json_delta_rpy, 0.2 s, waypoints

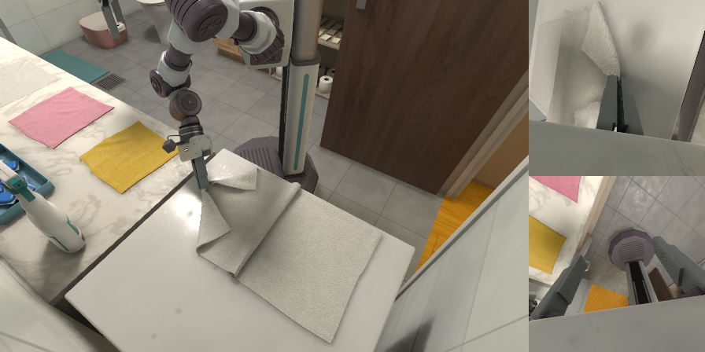R 517 48 1077, 0 0 -100, 0 -100 0, 104. L 307 600 877, -8 76 -65, 53 -52 -67, 4. Camera 245 1117 1540, -12 -62 -77, -98 18 0

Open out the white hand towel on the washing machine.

{"right": {"position": {"x": 0.3, "y": -0.5, "z": -0.2}, "rotation": {"roll": 0.1, "pitch": 0.0, "yaw": 0.0}}, "left": {"position": {"x": 23.6, "y": -20.4, "z": -9.1}, "rotation": {"roll": -0.5, "pitch": 0.3, "yaw": 0.0}, "grip": 0.05}}
